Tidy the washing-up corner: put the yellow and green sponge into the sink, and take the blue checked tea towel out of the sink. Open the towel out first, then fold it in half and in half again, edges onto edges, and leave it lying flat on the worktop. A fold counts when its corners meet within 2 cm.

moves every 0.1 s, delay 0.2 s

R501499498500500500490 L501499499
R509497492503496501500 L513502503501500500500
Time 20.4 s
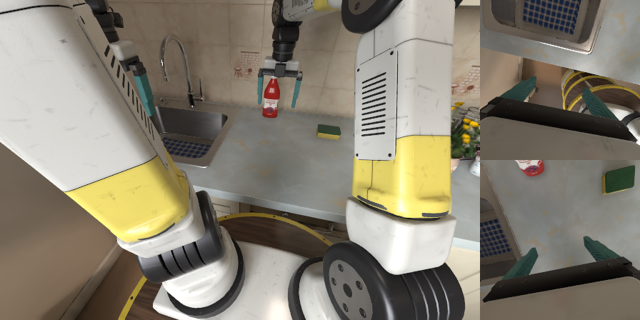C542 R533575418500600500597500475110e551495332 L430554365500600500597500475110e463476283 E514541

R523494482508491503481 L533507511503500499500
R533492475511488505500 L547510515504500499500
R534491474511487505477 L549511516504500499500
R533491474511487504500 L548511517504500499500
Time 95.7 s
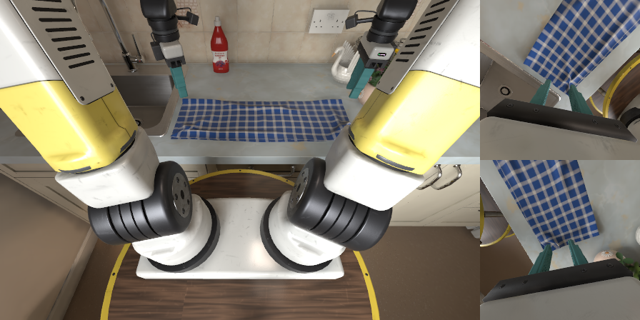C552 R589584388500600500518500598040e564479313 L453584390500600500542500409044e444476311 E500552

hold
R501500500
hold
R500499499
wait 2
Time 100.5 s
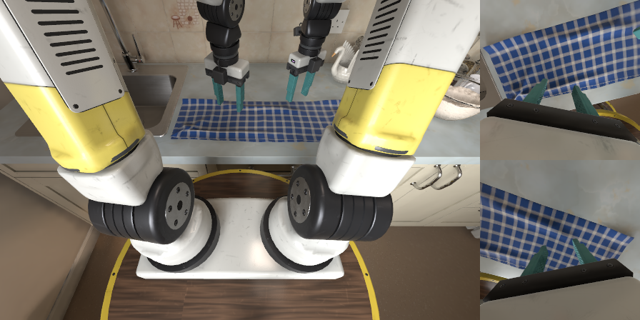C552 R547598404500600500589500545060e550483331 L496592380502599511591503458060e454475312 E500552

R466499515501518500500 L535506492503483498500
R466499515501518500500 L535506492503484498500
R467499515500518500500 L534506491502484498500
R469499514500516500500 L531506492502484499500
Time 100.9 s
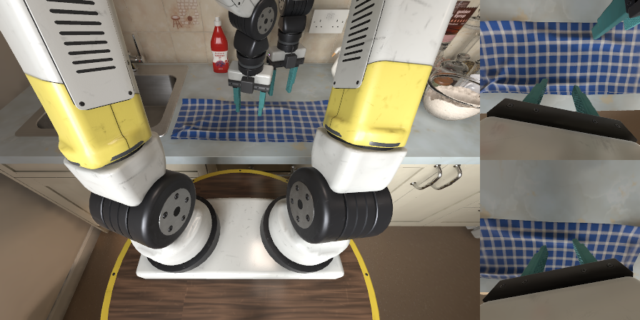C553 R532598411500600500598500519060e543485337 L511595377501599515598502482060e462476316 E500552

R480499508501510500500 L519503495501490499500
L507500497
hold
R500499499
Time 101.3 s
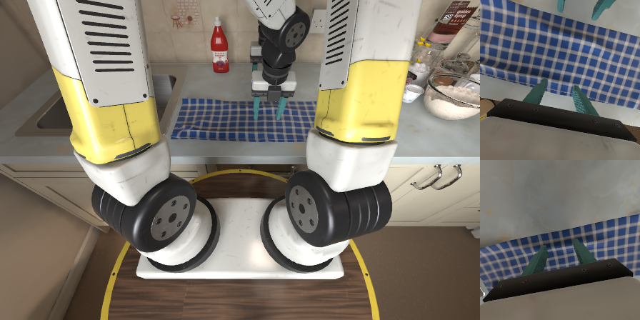C553 R522598416500600500600500499060e538487340 L522597375500598517600500500060e468477318 E500552

R500502500 L499502499
R500515500 L500515497
R501530500 L501530496e511508518
R501536500 L501535496e515510521
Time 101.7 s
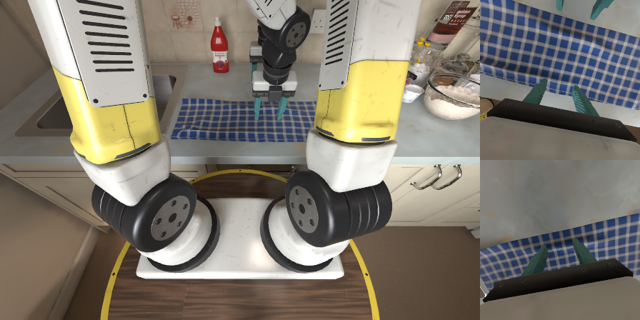C552 R522599417500600501600500500060e538488341 L522598375500598517600500500060e469477320 E500552

R501533499 L500533497e516510519
R501525498 L500525498e514508514
R500518498 L500517499e510506510
R499509499 L500509499e505504506
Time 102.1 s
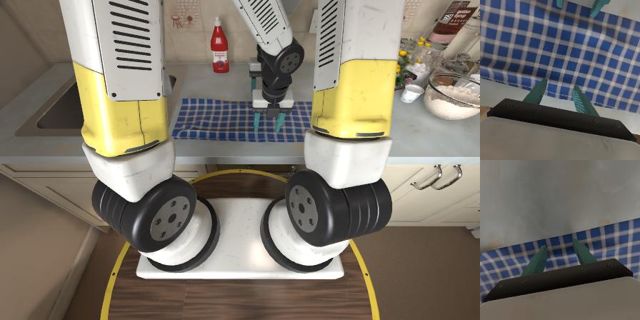C553 R522613417500600500600500500060e536493347 L522613373500599517600500499060e475481327 E500552

L499504498e502502504
hold
hold
R500505499500500500500
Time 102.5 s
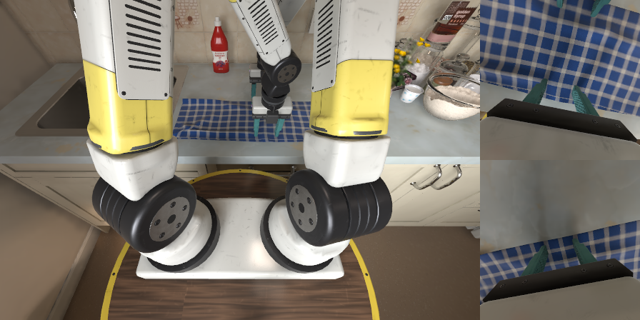C552 R523616417500600500600500500060e536493349 L523615374500598517600500499060e476482328 E500552

hold
L499502499
L499497499
L498494499
L497496499
L497500499
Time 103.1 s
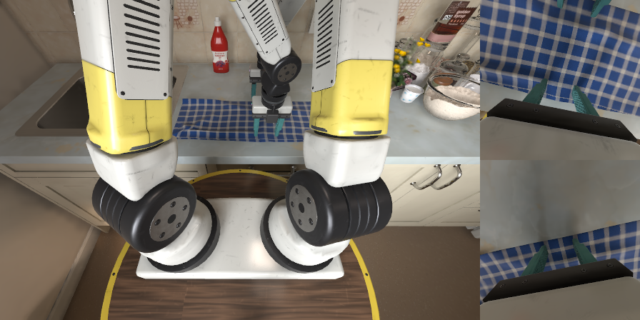C552 R523616417500600500600500500060e536493349 L522614374500599517600500499060e475481327 E500552

L498504499
L499506499
L499505499
R499505499500500500490 L499504499500500500490
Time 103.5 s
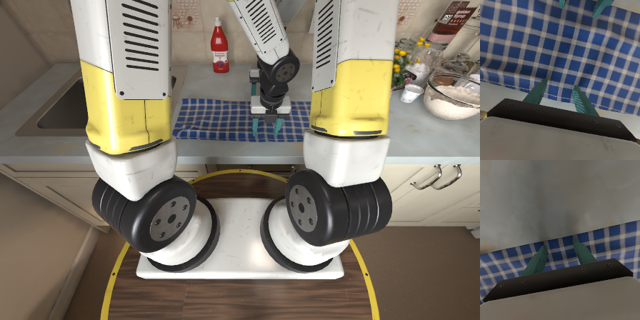C552 R523616417500600500600500500060e536493349 L522615374500598517600500499060e475482328 E500552

R499505499500500500490
R500505499500500500490
R500505499
R500505499500500500490 L499504498500500500490
R500505499500500500490 L499504498500500500490
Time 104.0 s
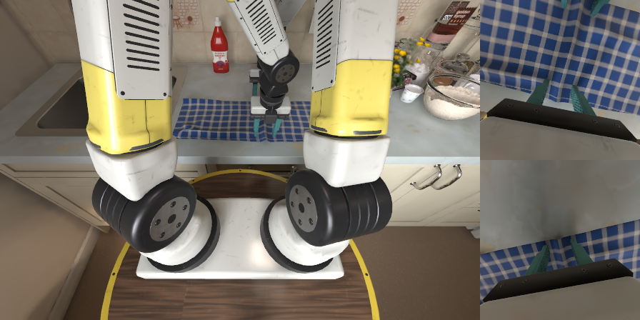C552 R523616417500600500600500499051e536494349 L522615374500598517600500499051e475482328 E500552

R500505499500500500490
hold
R500505499500500500490 L500504498500500500490
R500505499500500500490 L500504498500500500490
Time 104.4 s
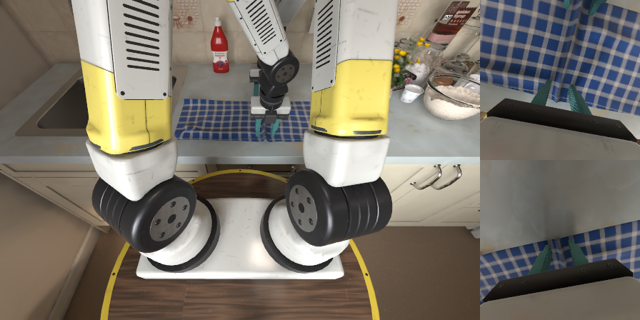C552 R523616417500600500600500499041e536494349 L521615374500598517600500499041e475481328 E500552

R500505499500500500490 L499504498500499500490
R500505499500500500490 L499504498500499500490
L499504497500500500490
hold
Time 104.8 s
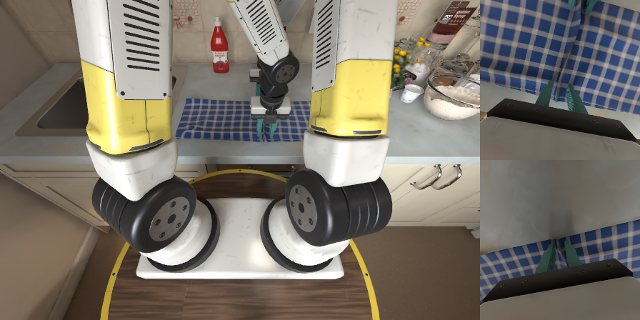C552 R523616417500600500600500499024e536494349 L522615374500598518600500500032e475481328 E500552

hold
L500505498500500500503
R499505499501499500490 L500505498500500500491
R499505499501499500490
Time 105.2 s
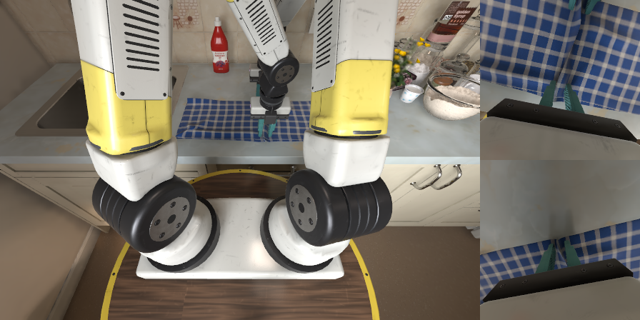C552 R523616417500600500600500499024e536494349 L521615374500598518600500499023e475481327 E500552

R499505499500500500500
L500505497499500500490
hold
hold
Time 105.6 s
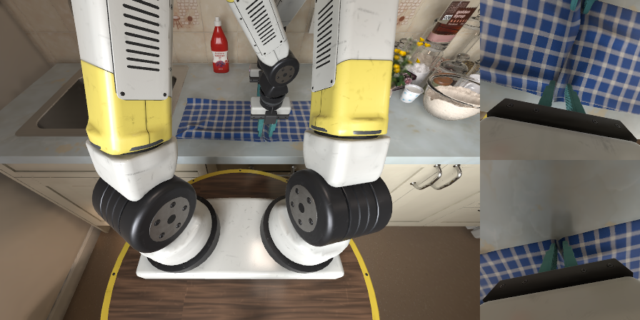C552 R523616418500600500600500499016e536494349 L521615374500598518600500499016e475481328 E500552

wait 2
R500499499 L500500499500500500500
hold
R500500499500500500504 L500500499
hold
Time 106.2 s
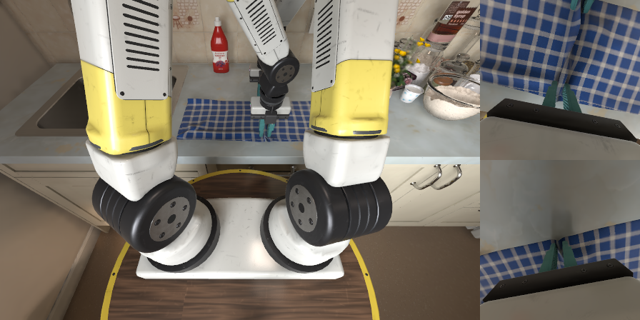C553 R523616417500600500600500499014e536494349 L521615373500598518600500499016e475481327 E500552

hold
R499500499500500500496 L500500499500500500494
hold
L500501498
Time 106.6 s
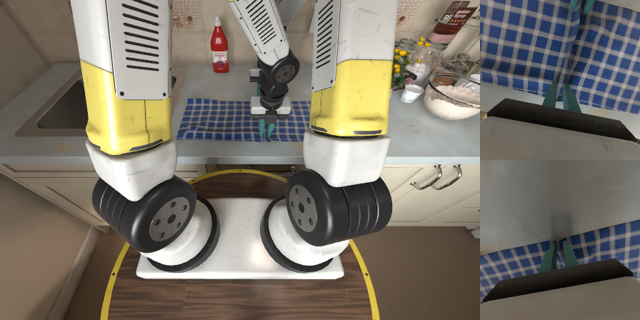C553 R523616417500600500600500499018e536494349 L521615373500598518600500499016e475481327 E500552

hold
hold
hold
R500500499501500500497 L499501499500500500490
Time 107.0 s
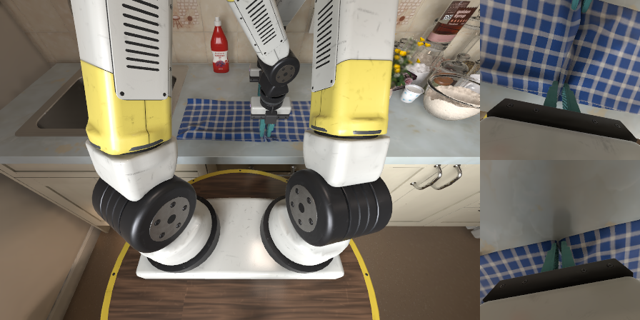C553 R523616417500600500600500499010e536494349 L522615373500598518600500499013e475481327 E500552

hold
R500501499500500500500 L500501498500500500496
L500501498500500500495
L500501498500500500495
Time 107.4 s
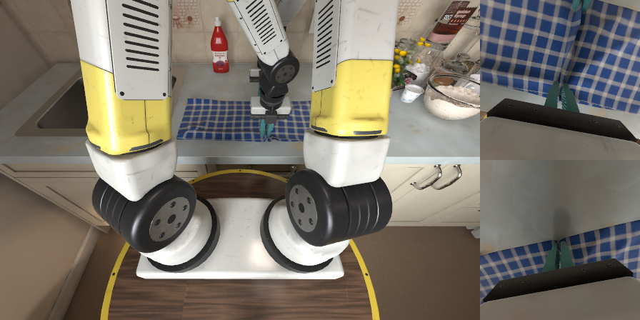C553 R523616417500600500600500499006e536494349 L522615373500598518600500499011e475481327 E500552

R500501500
hold
hold
hold
hold
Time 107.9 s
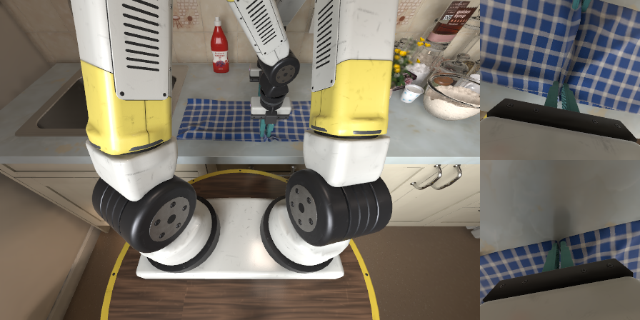C553 R523616418500600500600500499006e536494349 L522615373500598518600500499011e475481327 E500552

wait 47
R500501500 L500501498
hold
hold
hold
R500500500 L500500498
R500499500 L500499498
R500498499
R500497499 L500498498
R499497499 L500497499
R499496499 L499497499
R500496499 L499496499
